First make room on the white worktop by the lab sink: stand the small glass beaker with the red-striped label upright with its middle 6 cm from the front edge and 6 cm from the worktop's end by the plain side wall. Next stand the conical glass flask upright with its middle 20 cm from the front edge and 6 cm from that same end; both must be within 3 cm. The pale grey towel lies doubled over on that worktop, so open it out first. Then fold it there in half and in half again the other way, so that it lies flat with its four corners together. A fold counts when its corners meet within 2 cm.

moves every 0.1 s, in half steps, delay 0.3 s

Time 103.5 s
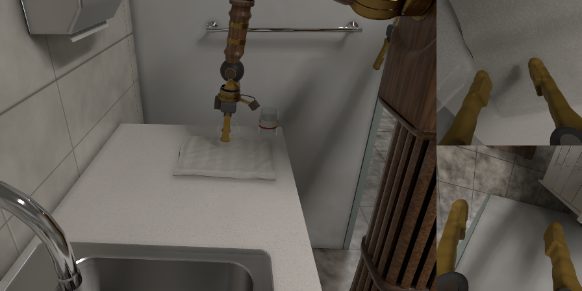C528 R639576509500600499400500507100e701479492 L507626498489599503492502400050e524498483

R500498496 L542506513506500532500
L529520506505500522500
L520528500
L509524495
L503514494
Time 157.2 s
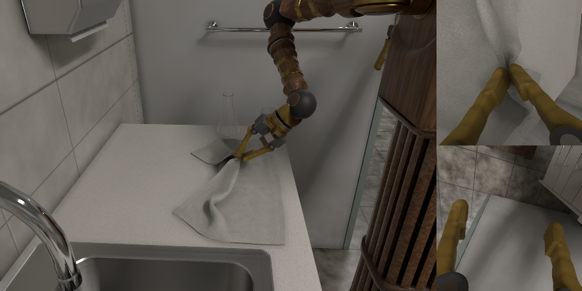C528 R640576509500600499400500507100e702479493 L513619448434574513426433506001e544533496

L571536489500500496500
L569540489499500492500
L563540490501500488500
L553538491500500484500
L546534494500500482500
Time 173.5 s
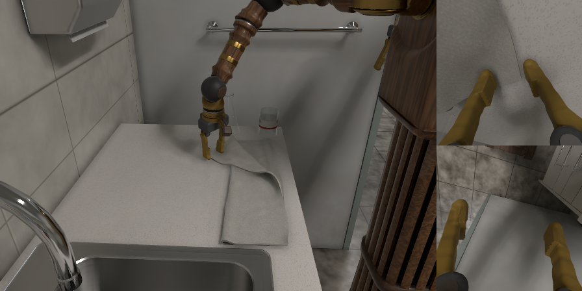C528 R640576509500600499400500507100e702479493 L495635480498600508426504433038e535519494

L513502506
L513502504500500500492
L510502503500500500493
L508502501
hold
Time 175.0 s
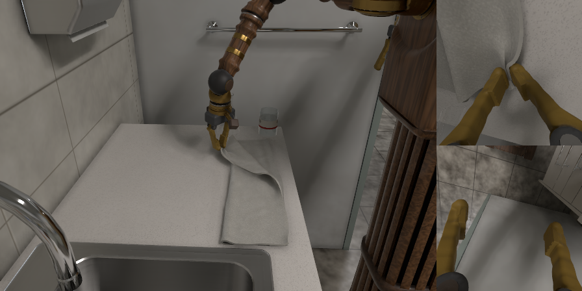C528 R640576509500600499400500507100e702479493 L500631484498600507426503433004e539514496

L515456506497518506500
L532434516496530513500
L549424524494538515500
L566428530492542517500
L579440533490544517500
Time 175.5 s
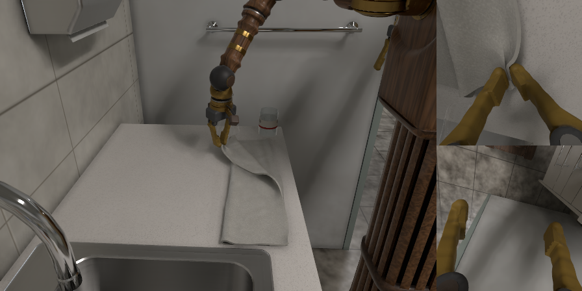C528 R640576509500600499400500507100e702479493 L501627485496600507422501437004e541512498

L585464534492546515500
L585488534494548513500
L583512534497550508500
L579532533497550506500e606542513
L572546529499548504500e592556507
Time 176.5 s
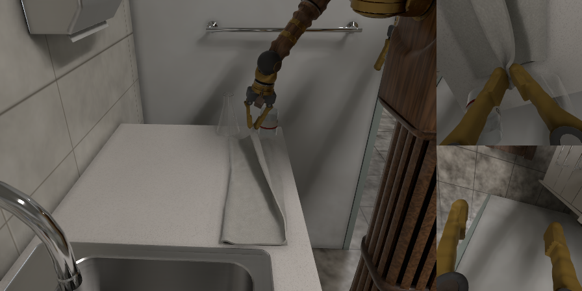C528 R640576509500600499400500507100e702479492 L529621501483598508402483496004e584509508

hold
hold
hold
hold
hold
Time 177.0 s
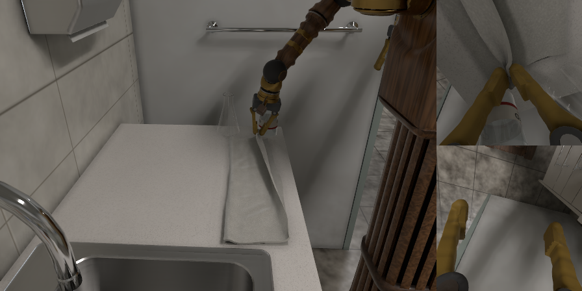C528 R640576509500600499400500507100e702479493 L533627503483598510402483507004e590517508

L491488489500500498500
L478476487500500496500
L464468486499500492500
L462474487499500490500
L476502489499500488500
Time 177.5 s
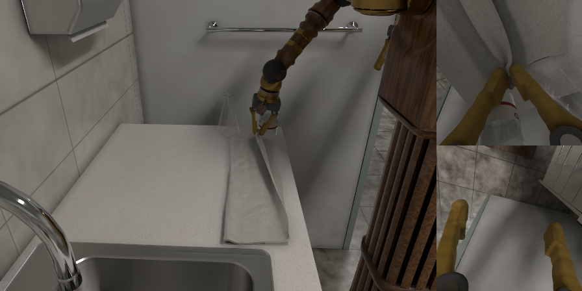C528 R640576509500600499400500507100e702479493 L532627503483598510402483507004e590517508

L499530492499500490500
L519544494499500490500
L532544494501500492500
L535536494501500492500
L535530494
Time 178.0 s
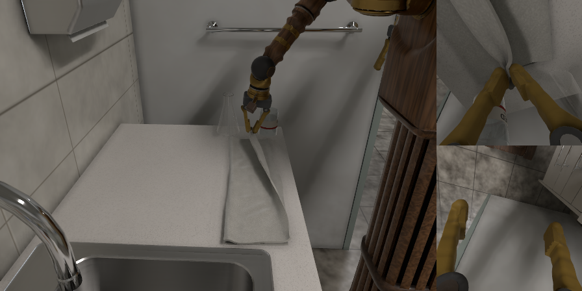C528 R640576509500600500400500507100e702479493 L527625502489599509401488507004e580513508

L527520493e510516499
L521510491500500496520e514506500
L521502491e516500500
L525498491e516494500
L527498493
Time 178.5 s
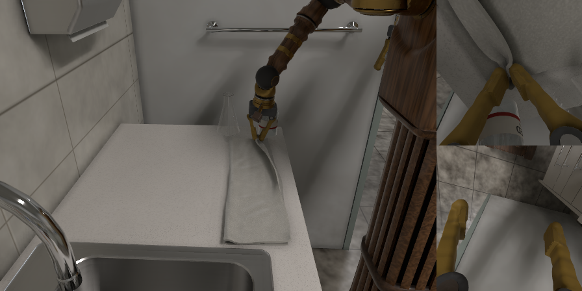C528 R640576509500600499400500507100e702479493 L533632502493599510401492507004e581518508

L527498491
L519498494
hold
L505500493
hold
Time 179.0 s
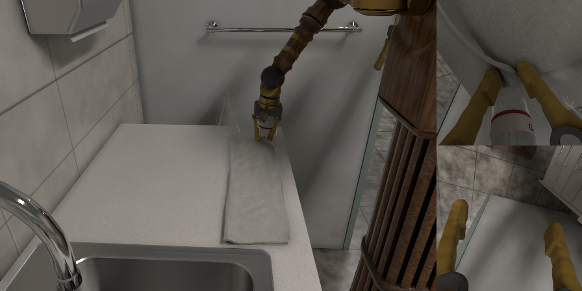C528 R640576509500600499400500507100e702479493 L538632501494599510400493507024e585519508

hold
hold
L511488491
L521474489500500500514
L529460486500498500500
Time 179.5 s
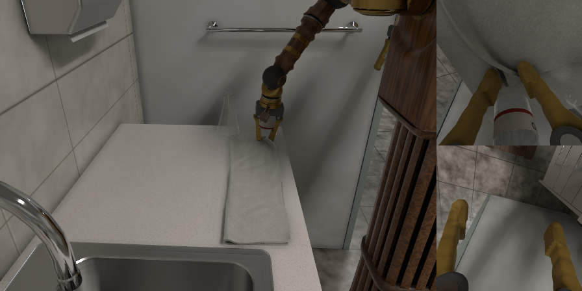C528 R640576509500600499400500507100e702479493 L539632502494599510400493507024e586518508

L532450482498494498500
L521440477498482496500
L507434477497470494500
L491440477497462492500e459420497
L483450480497456492500e447430494
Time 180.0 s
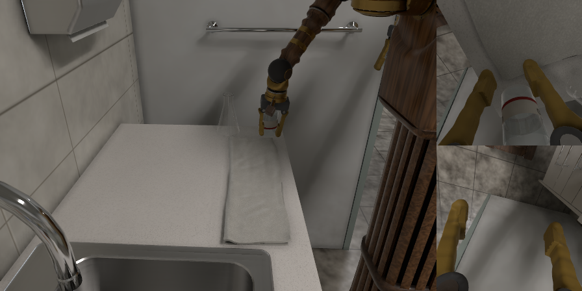C528 R640576509500600499400500507100e702479493 L543625500494599509400493505038e590513508

L480466482497454494500
L482480486500452496500
L482488488500452496500
L485492490500452496500
L483494490500452496500
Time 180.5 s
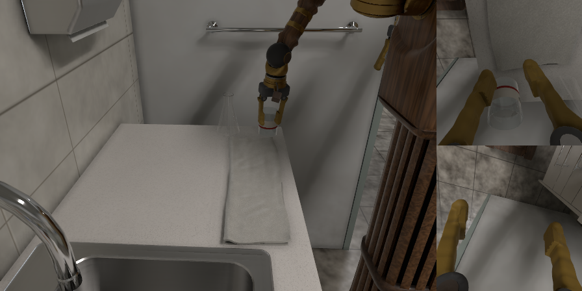C528 R640576509500600499400500507100e702479493 L540615498495600506403497478038e584499507

L483496490500454498500
L481498490500454498500e450480490
L480498488500454498500e450482488
L480498486500452498500
L482498488502452498500
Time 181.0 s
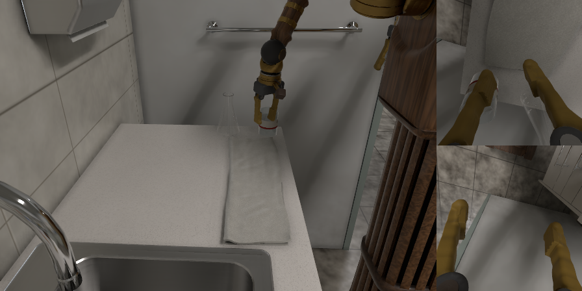C528 R640576509500600499400500507100e702479493 L536613497495600505415498447038e574493506

L484498488500456498500
L487500490500460498500
L491500489500470498500
L494500487500480498500
hold
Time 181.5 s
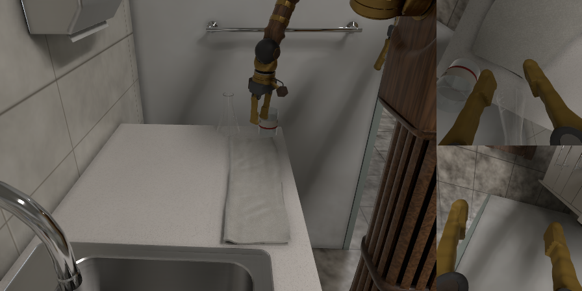C528 R640576509500600499400500507100e702479492 L532612497494600504437499422038e565489503

L502502488500494498500
L504504487500498498500
hold
hold
hold
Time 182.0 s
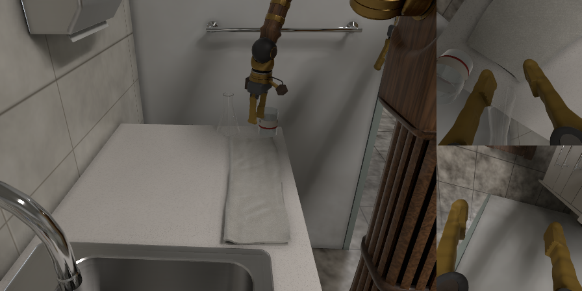C528 R640576509500600499400500507100e702479492 L530612497494600503447500415038e560487501

L511506491500506500486
L515510492500514502500
L522514495500524502500
L526518497500534504500
L530522500501542506500
L532524500503546506500
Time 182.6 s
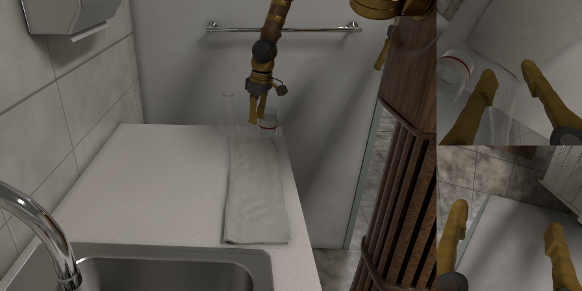C528 R640576509500600500400500507100e702479492 L530613497494600504444500417026e561488502

L532524502503546506500
L532524502503546506500e572552513
L533526504501548506500
L533526504501548508500
L533526504501548508500
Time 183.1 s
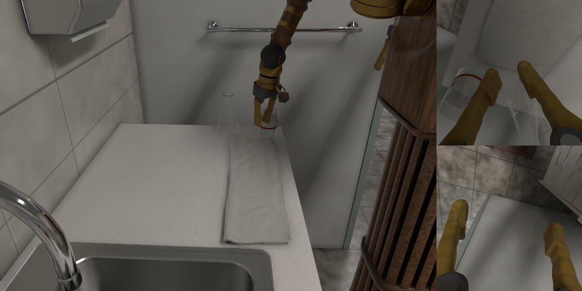C528 R640576509500600499400500507100e702479492 L535616499491599507424498435024e575496506

L532526502503548508500
L531532504503546506500
L531538506503544506500
L527550509502540504500
L523558507504534503500
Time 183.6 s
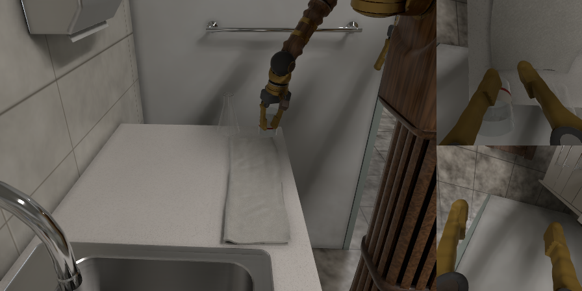C528 R640576509500600499400500507100e702479493 L542621501489599511407493464024e591507507

L517558504504522501500e492542499
L508550499e482528502
L501532496e474516503
L495518495500502498492e478510503
L493506495
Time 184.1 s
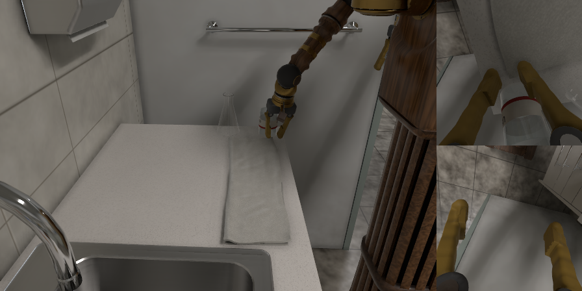C528 R640576509500600499400500507100e702479493 L547631503489598516401490490024e599520506

L491502495500500500486
L491502493
L491502493500500500497
hold
L497502494500500498506
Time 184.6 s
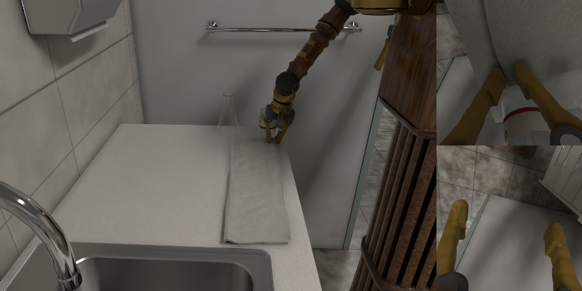C528 R640576509500600500400500507100e702479493 L546635504489598517401491492010e596523506

hold
L501502494500498500495
L501502494500500500495
hold
L501502494
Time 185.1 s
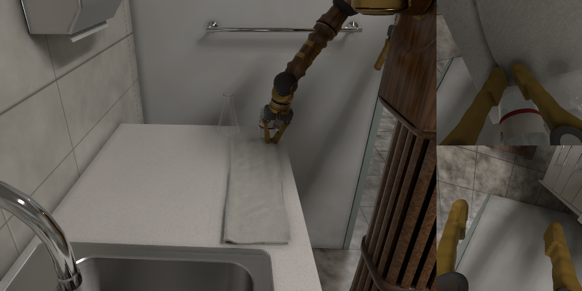C528 R640576509500600499400500507100e702479493 L544635504489598517401491492009e595523506

hold
hold
hold
hold
hold
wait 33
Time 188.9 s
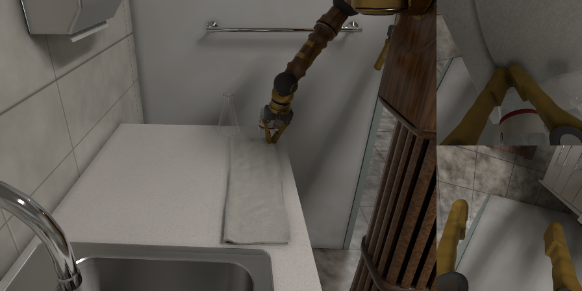C528 R640576509500600499400500507100e702479493 L544636504489598517401490492000e595523506

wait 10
L499498494
L495480493
L491464493
L491464493
hold
hold
hold
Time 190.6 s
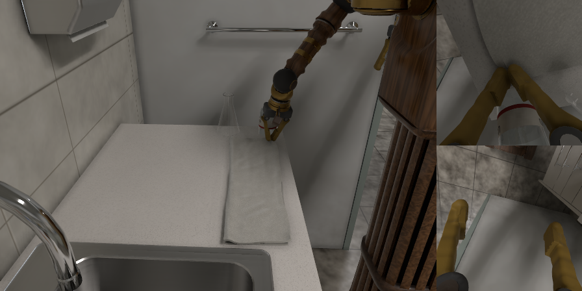C528 R640576509500600499400500507100e702479493 L543632503489598517401490492000e595521507

hold
L491486491498496498500
L478470489496494499500
L462452485496490497500
L449444480494488497500
L439438479496488497500e438436504
